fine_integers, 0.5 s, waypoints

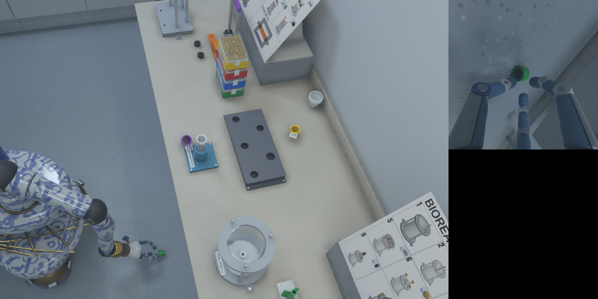R 544 -50 61, 71 19 -67, 65 17 74, 26, tips 0 -21 147, 18 10 147, -18 11 147. Base. Camera 800 -630 2013, 2 52 -85, 100 6 6
54388,-4993,6091,15246,19767,8784,2607,0,-2137,14678,1789,1017,14697,-1807,1099,14666,0,0,0

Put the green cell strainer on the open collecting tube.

57590,-4099,3908,15531,19364,8645,2642,0,-2047,14684,1637,914,14699,-1702,998,14668,1,-1,0
